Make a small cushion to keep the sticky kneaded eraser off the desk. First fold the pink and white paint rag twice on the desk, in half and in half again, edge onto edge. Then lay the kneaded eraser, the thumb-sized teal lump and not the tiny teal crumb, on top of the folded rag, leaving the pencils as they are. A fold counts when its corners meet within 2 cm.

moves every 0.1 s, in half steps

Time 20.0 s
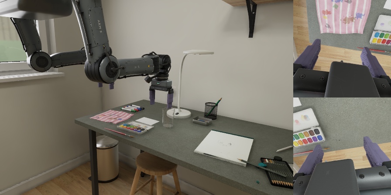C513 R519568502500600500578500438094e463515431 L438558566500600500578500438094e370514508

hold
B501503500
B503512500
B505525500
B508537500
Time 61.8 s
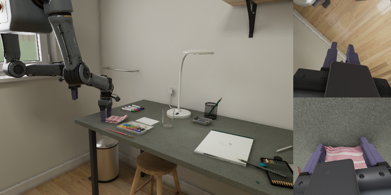C513 R438609565500600498523502597081e423526483 L373589614500600500499500400024e314528546

hold
hold
hold
hold
R499490497
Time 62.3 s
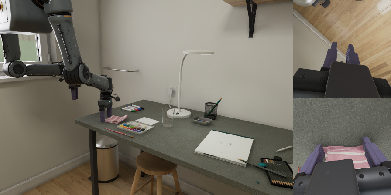C513 R438609565500600498523503597090e423526483 L372589614500600500499500400024e314528546

R499480497495498503490
R504476512495488503490
R510476522495478503475
R508484520497484501500
R502494507
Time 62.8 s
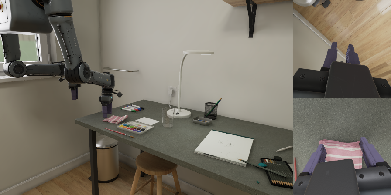C513 R439603568498600494512506599080e422525488 L373589614500600500499500400024e314528546

hold
hold
hold
hold
hold
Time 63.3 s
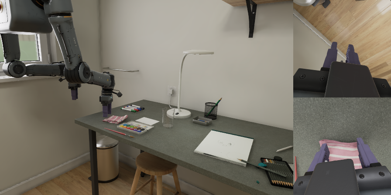C513 R439603568498600494513506599065e422525488 L372589614500600500499500400024e314528546

R501516498501500498500
R503528499503500497500
R503528499503500497503
R501520498503500499500
R500512500
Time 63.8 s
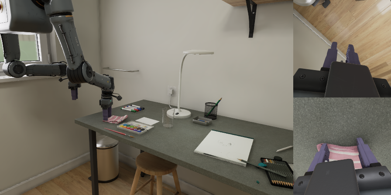C513 R439609567500600496513504599065e425525487 L372589614500600500499500400024e314528546

hold
hold
R499506497499500502497
hold
hold
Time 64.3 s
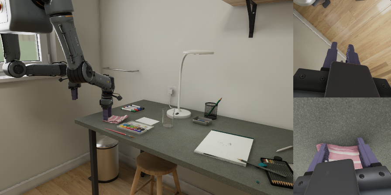C513 R439609568500600496513504599065e425525488 L372589614500600500499500400024e314528546

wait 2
R497508495500500500506
R496506494
R496506492500502500510
R494508492500504500500
R494508492500504500505
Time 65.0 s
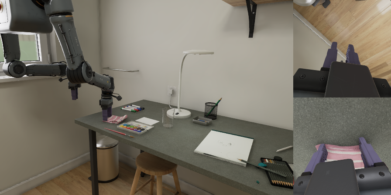C513 R439609567500600497514503599074e425525486 L372589614500600500499500400024e314528546

R495508490
R495508490499504502504
R495508490
R495508490500504500500
R495510490500502500500
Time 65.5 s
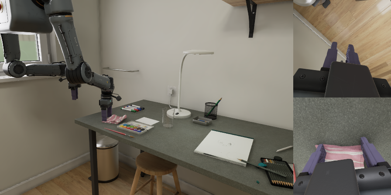C513 R438609566500600497517503598081e424526485 L373589614500600500499500400024e314528546

hold
hold
R497496497
R494492494
R491486497
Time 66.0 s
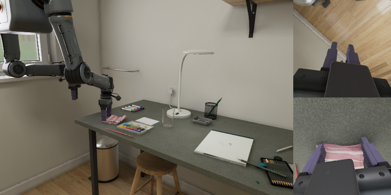C513 R438608566500600497517503598082e424526484 L372589614500600500499500400024e314528546

R489480501502502501500
R491472501504508499500
R494470498504512499500
R497480495504508499500
hold
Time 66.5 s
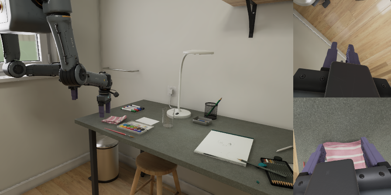C513 R436601565500600500523500597082e420527480 L372589614500600500499500400024e314528546

R502500501500500500500
hold
R499500502500502500500
R505500504500516500500
R513502506500530500500
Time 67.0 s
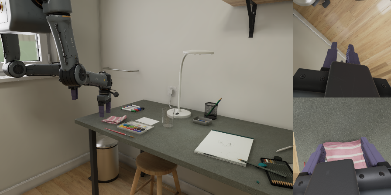C513 R436601565500600500528500596082e420527481 L372589614500600500499500400024e314528546

R518502510500534500500
R518500510500536500500
R516500509500536500500
R516502509500536500500
R516502509500536500500
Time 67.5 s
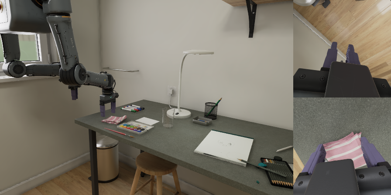C513 R440602568499600500556500583082e419526484 L372589614500600500499500400024e314528546

R516500509498534499497
R516502508498534499500
R518502510501536498500
R516500509501536498500
R516500509500536500500
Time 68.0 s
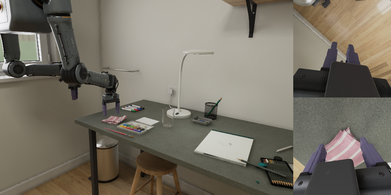C513 R445602571500600500583500556079e419526487 L372589614500600500499500400024e314528546

R516502509500536500500
R516502508500534500500
R516502508500534500500
R518500510500536500500
R516500509500536500500
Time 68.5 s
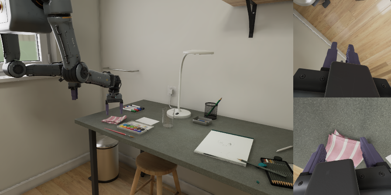C513 R450603573500600500596500529079e419525491 L372589614500600500499500400024e314528546

R516502509501536498500
R516502509501536498500
R516502509500534500500
R516500509500534500500
R516500509498536499500
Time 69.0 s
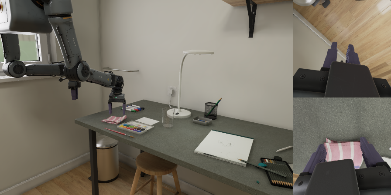C513 R454603576500600500600500491079e419524496 L372589614500600500499500400024e314528546

R518500508498536499500
R516502508500532500500
R509502505500520500500
hold
hold
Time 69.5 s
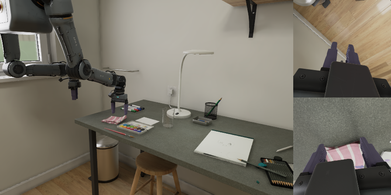C513 R457603577500600499595500469079e420522500 L372589614500600500499500400024e314528546

hold
R500514500503492499500
R500528500503484499500
R499530497500488500500
R500520500
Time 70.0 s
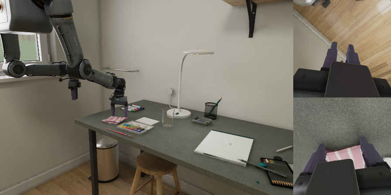C513 R457608577500600500597500476079e421522500 L372589614500600500499500400024e314528546

R499510502
hold
hold
R500506500
hold
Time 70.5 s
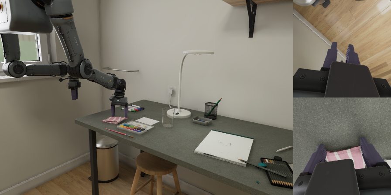C513 R457609578500600500597500476079e421522501 L372589614500600500499500400024e314528546

R498508499501500498504
hold
R496506499501500498508
R494506500
R494506500501502498513
R492508499
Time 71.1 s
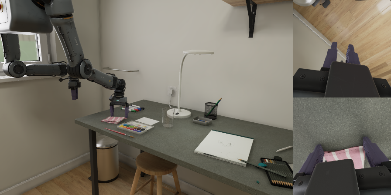C513 R457609578500600500597500476091e421522501 L373589614500600500499500400024e314528546

R492508499
R492508497
hold
hold
R498496499500500500500
R496490499
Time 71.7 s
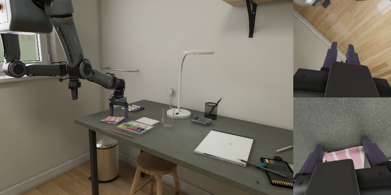C513 R456608578499600500597501476092e420522501 L372589614500600500499500400024e314528546

R499478504
R503472505
R503480505
hold
R498500499
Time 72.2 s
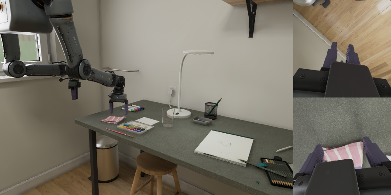C513 R456604579500600500597500476092e420522500 L372589614500600500499500400024e314528546

hold
R500500500500496500500
R495500496500484500500
R488500492498472499495
R485500489498466499500
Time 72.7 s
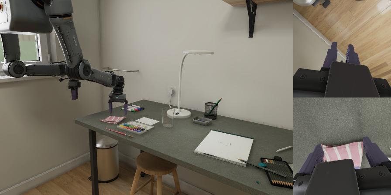C513 R455604578500600500599500487092e420523498 L372589614500600500499500400024e314528546

R486500491500464500492
R486500491499464502500
R486500491499464502495
R486500491500464500500
R486500491500464500500
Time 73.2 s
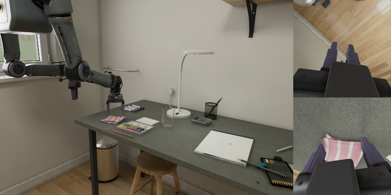C513 R451603575500600499598500522082e420524494 L372589614500600500499500400024e314528546

R486500491499464502500
R487500489499464502495
R486500491499464502500
R484500491500464500500
R484500491500466500500
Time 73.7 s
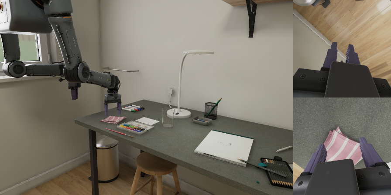C513 R447603573500600499584501554077e421525490 L372589614500600500499500400024e314528546

R487500489497466501496
R487500489497464501500
R486500491500464500500
R484502491500464500500
R486500491499464502500
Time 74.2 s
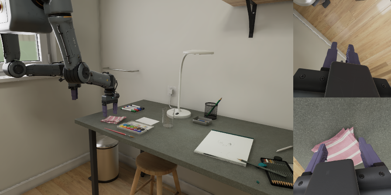C513 R443604570500600498561502579073e422526487 L372589614500600500499500400024e314528546

R488500492499464502500
R488500492499464502500
R486500491499464502500
R484500491500464500500
R484500491500466500500
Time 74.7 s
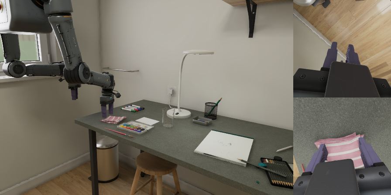C513 R439603567500600497530503595073e423526485 L372589614500600500499500400024e314528546

R486500491497466501500
R486500491497464501500
R488500492500466500500
R491500495500480500500
hold
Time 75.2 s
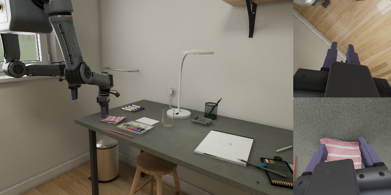C513 R436603565501600496502504600073e424526484 L372589614500600500499500400024e314528546

hold
hold
R503514499
R502526501501502503500
R502526501
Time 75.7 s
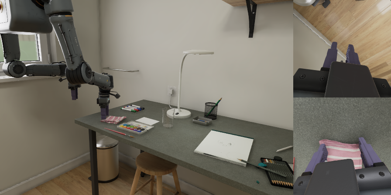C513 R436606565500600496502504600073e425525485 L372589614500600500499500400024e314528546

R502520501
R501512498500500500497
hold
hold
hold
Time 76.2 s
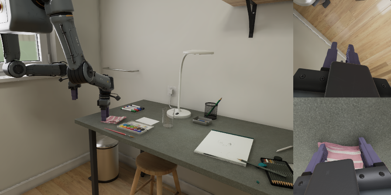C513 R436609566499600497502503600072e426525485 L372589614500600500499500400024e314528546

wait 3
R500506500
R498506499
R497508497501502498504
hold
R496506494500502500508
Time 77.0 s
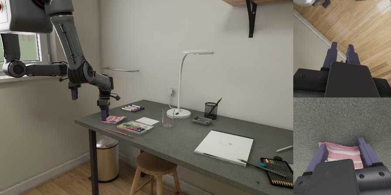C513 R436609566501600497503503600072e427525485 L373589614500600500499500400024e314528546

R496506492502504501500
R497506491502504501505
R495508490
R494508492500502500503
R496508492500504500500
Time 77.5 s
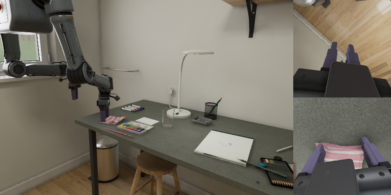C513 R436609565500600497506503600084e426525484 L373589614500600500499500400024e314528546

R496508492
hold
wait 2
R497496497
R496490494
R492480497
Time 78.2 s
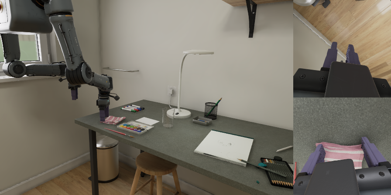C513 R435608564500600497507503600085e425526483 L372589614500600500499500400024e314528546

R493476502502502501497
R501482509502516501500
R512494508500532500500
R516500509500538500500
R516500509500538500500
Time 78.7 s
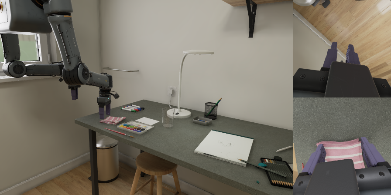C513 R436604565499600498526502596082e422526483 L372589614500600500499500400024e314528546

R516498509500538500500
R518500510501538498500
R516500509501538498500
R516500509500538500500
R516500509500538500500
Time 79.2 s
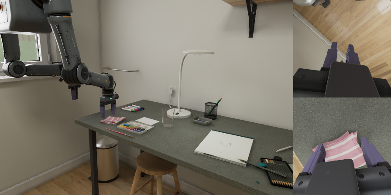C513 R441604568499600498559502581082e421526485 L372589614500600500499500400024e314528546

R516500509501538498497
R516500508501536498500
R516500508500536500500
R516500509500538500496
R515498511500538500500
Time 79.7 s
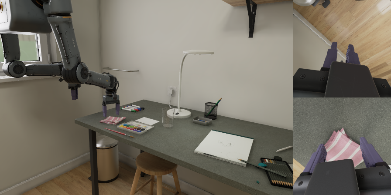C513 R445604570499600499584502554078e420526488 L372589614500600500499500400024e314528546

R516498509501538498500
R518500510501538498500
R516500509500538500500
R516500509500538500500
R516500509500538500500
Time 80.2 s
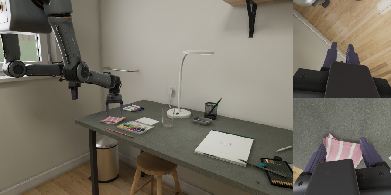C513 R450604573499600499598501521078e420525492 L372589614500600500499500400024e314528546

R516500509501538498500
R518500510501538498500
R516500509500538500500
R516498509500538500500
R514498509501534498500
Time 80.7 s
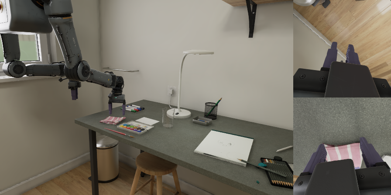C513 R454604576499600500599501484078e420523496 L372589614500600500499500400024e314528546

R509500505501520498500
R504500501500506500500
hold
hold
R496510499500498500500
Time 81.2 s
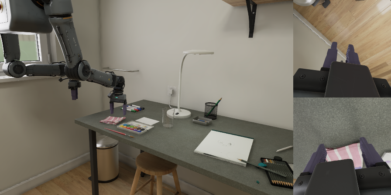C513 R455604577499600500597501475078e420523497 L372589614500600500499500400024e314528546

R496520499500496500503
R496520499
R500514500
R500514500
R500514500
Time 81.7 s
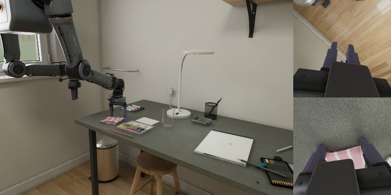C513 R455608576499600500597501477081e420523499 L372589614500600500499500400024e314528546

hold
R498506499
hold
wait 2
R498508499
R496508499501498503504
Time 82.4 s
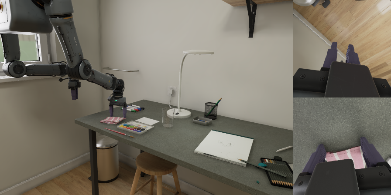C513 R455609577500600500597500476081e421522499 L372589614500600500499500400024e314528546

R494508498
R492508499501500503508
R492508499
R490508499501500503512
R491508497
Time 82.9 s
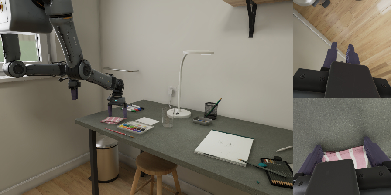C513 R454609577500600500597500476094e420523499 L372589614500600500499500400024e314528546

R492510497
hold
hold
hold
R496492499
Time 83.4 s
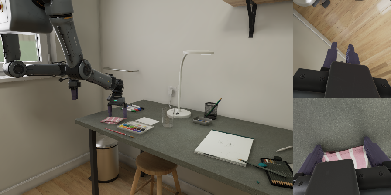C513 R454609577500600500597500476094e420523499 L373589614500600500499500400024e314528546

R494484498501498503490
R498486499501500503490
R503492497499500502490
R505496497
R503498497501500498488
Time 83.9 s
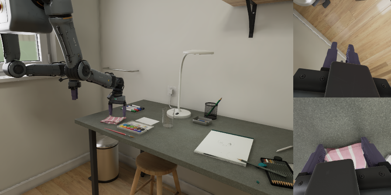C513 R454606577499600500597501477084e420523498 L372589614500600500499500400024e314528546

R503498497501500498500
hold
hold
hold
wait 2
R499500504
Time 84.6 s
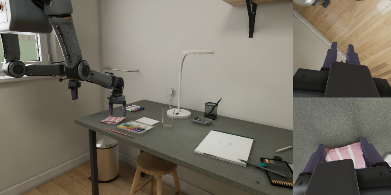C513 R454606576500600500597501477080e420523497 L372589614500600500499500400024e314528546

R499500508498500499500
R499498510
R499498508499500497500
R501500504
hold
